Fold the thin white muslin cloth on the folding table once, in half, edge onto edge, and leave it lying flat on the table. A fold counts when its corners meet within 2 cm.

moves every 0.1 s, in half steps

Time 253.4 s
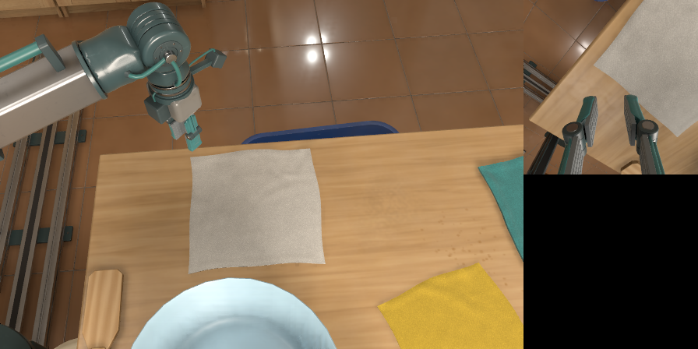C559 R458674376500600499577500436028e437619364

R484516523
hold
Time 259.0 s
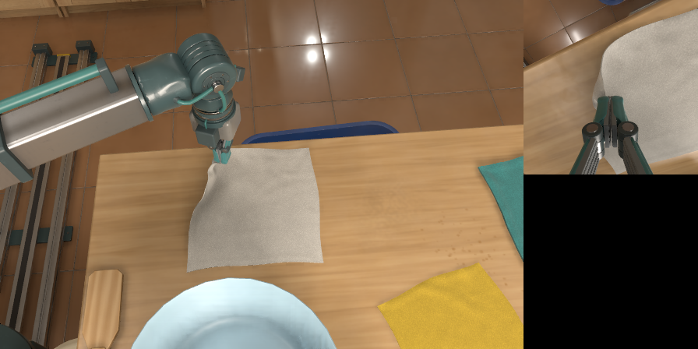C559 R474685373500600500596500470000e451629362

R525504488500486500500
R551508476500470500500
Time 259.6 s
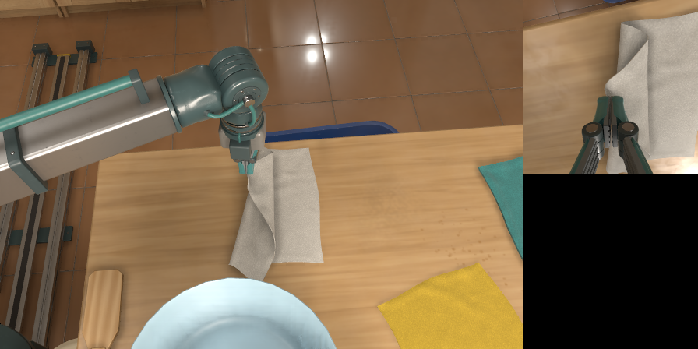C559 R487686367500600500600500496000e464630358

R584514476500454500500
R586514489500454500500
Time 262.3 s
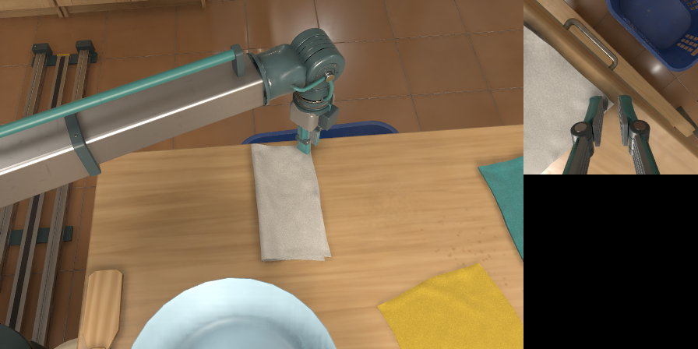C559 R514697389500600500564500577017e492640378

R521500525
R524490527500500500505
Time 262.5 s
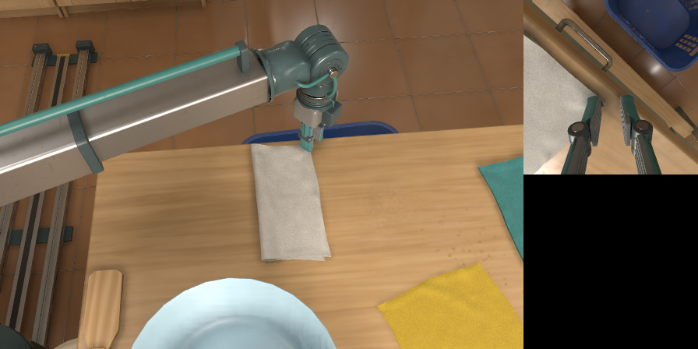C559 R516697391500600500564500577022e493640380

R522474526
R518448522501500499525
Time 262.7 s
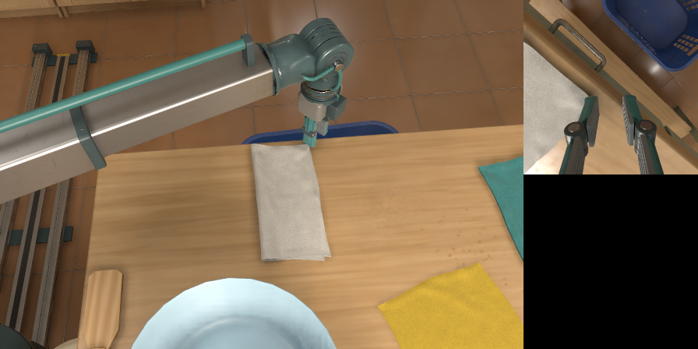C559 R518695393500600500564500577027e495639382

R513418515
R506396508500500500540
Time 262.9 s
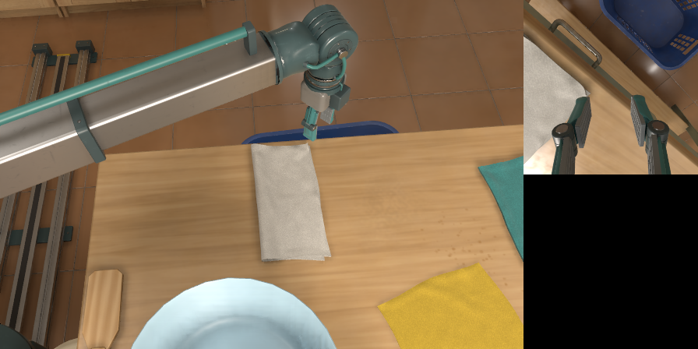C559 R519689394500600500564500577048e496634383

R503382503500500500534
R501384501500500500540
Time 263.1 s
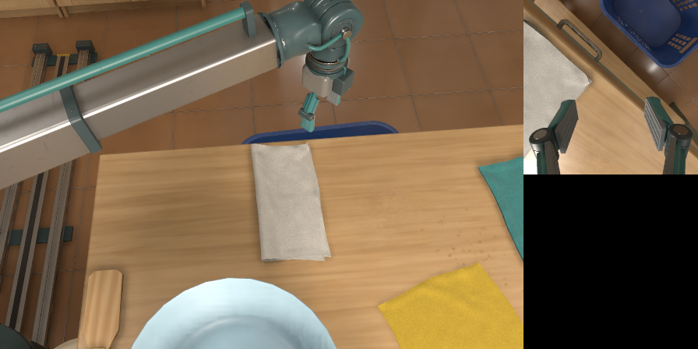C559 R519679395500600500564500577076e497626384

R500394500500500500527
R500420500
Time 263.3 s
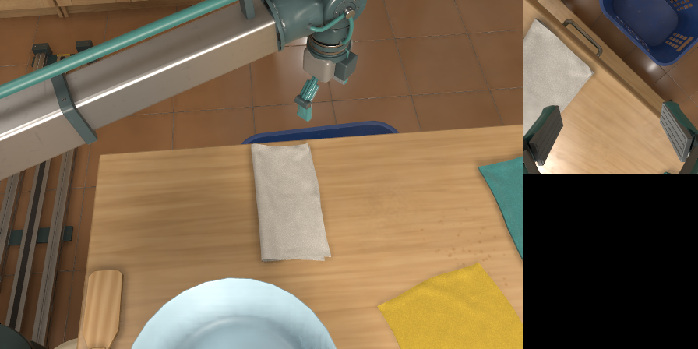C559 R519670395500600500564500577096e497617384

R500454500
hold
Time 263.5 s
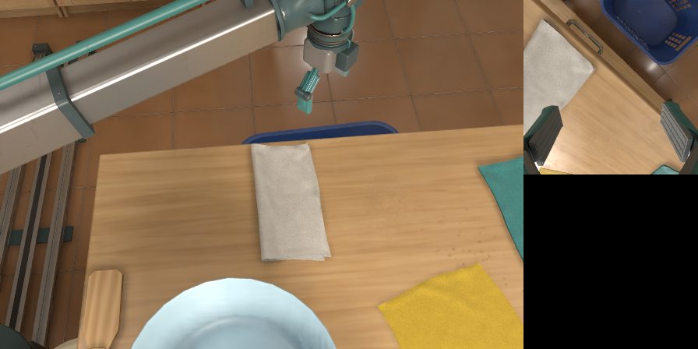C559 R519666395500600500564500577096e497613384

hold
R500498500
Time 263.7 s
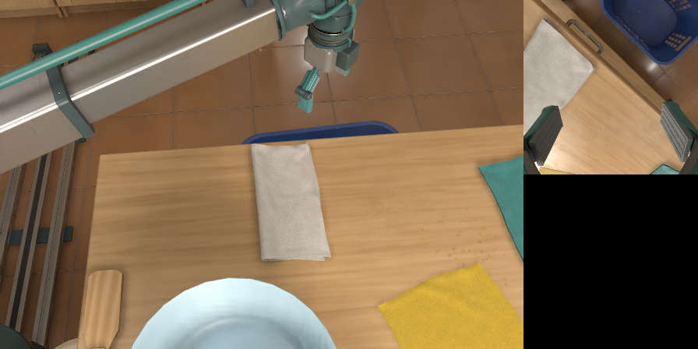C559 R519666395500600500564500577096e497612384

hold
hold
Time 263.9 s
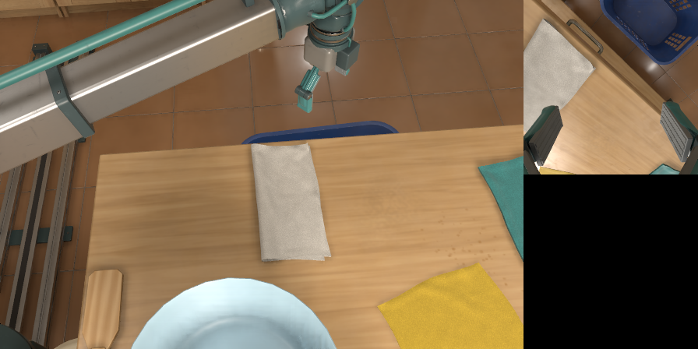C559 R519666395500600500564500577096e497612384

hold
hold
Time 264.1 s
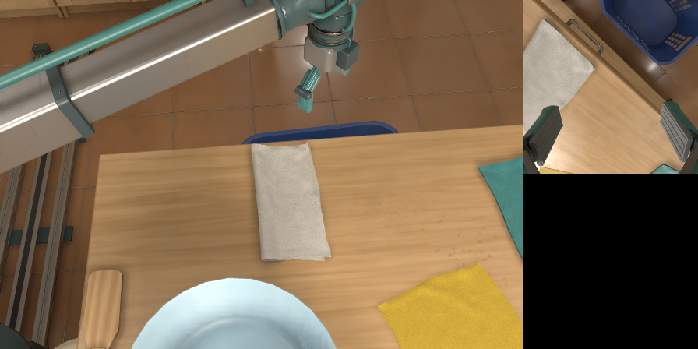C559 R519666395500600500564500577096e497612384

hold
hold
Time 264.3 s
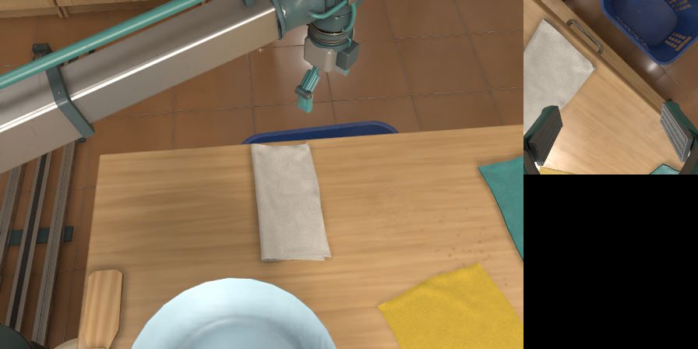C559 R519666395500600500564500577096e497612384

hold
hold
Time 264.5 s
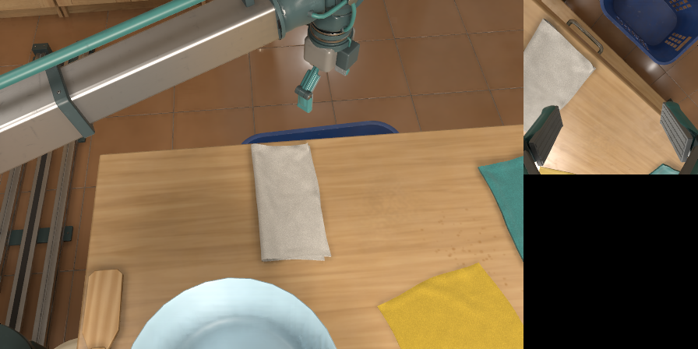C559 R519666395500600500564500577096e497612384

done
